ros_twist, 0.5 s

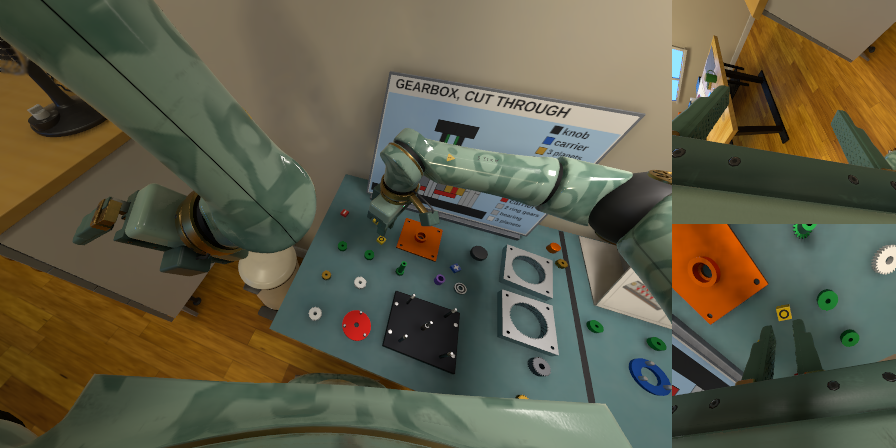R 477 -99 837, 0 1 -100, -76 65 0, 20. L 291 242 1047, 3 85 -53, 20 -52 -83, 110. Base. Camera 158 4 1312, 56 3 -83, 5 -100 0

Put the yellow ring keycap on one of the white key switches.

right_twist: {linear: {x: 0.002, y: 0.000, z: -0.054}, angular: {x: 0.00, y: 0.00, z: -0.05}}
right_gripper: {position: 0.031}
left_twist: {linear: {x: 0.000, y: 0.000, z: 0.000}, angular: {x: 0.00, y: 0.00, z: 0.00}}
left_gripper: {position: 0.110}
cmd_vel: {linear: {x: 0.000, y: 0.000}, angular: {z: 0.000}}
